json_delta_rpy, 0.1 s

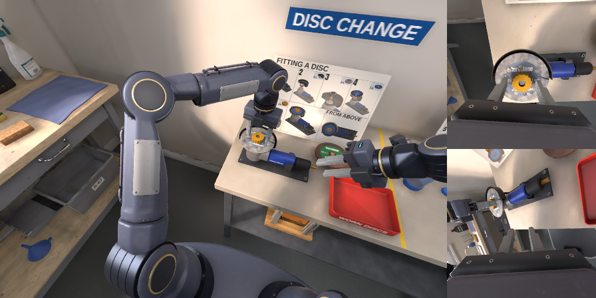R 404 -164 186, 23 63 -74, -25 -70 -67, 30. L 526 36 134, 0 0 -100, -20 -98 0, 59. Camera 46 21 623, 61 18 -77, 29 -96 0

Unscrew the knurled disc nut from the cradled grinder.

{"left": {"position": {"x": -0.1, "y": 0.1, "z": -1.0}, "rotation": {"roll": 0.0, "pitch": 0.0, "yaw": -5.7}}}
